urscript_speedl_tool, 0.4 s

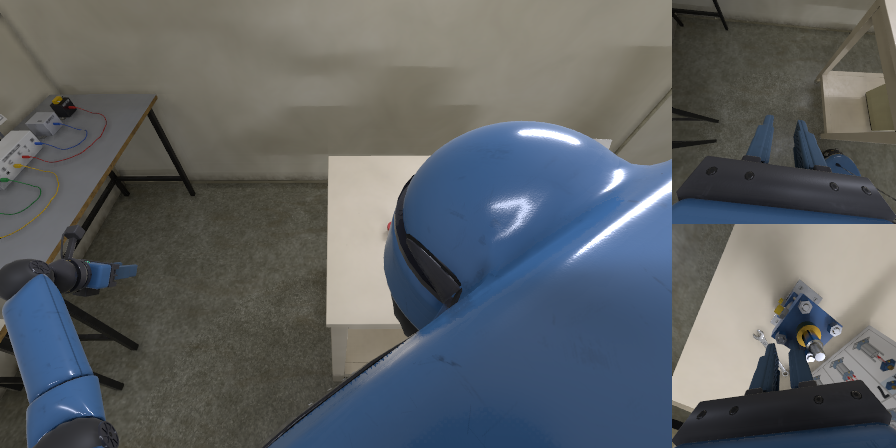R 568 710 513, 0 100 0, -72 0 69, 18. L -521 669 380, 9 82 56, 99 0 -16, 30. Base. Head -48 52. Camera 876, 0 79 61, 100 0 0

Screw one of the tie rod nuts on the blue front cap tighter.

speedl(in_tool([0.018, 0.005, -0.002, 0.01, 0.00, -0.32]), a=5) # right
rq_move(206) # right
speedl(in_tool([0.000, 0.000, 0.000, 0.00, 0.00, 0.00]), a=5) # left
rq_move(173) # left
set_base([0.000, 0.000, 0.000])
set_head([0.00, 0.00])
